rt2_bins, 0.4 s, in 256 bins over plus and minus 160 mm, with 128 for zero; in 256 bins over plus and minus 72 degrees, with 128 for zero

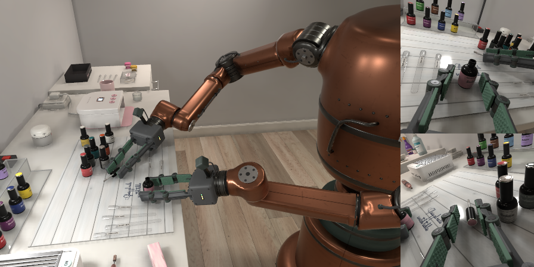R 587 -595 24, 95 13 -29, 14 -99 0, 33. L 589 -450 23, 41 -88 -24, -91 -42 0, 50. Camera 1014 41 532, -70 -54 -48, -61 79 0

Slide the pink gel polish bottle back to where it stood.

0 127 128 131 128 128 128 194 126 132 130 128 128 128 162
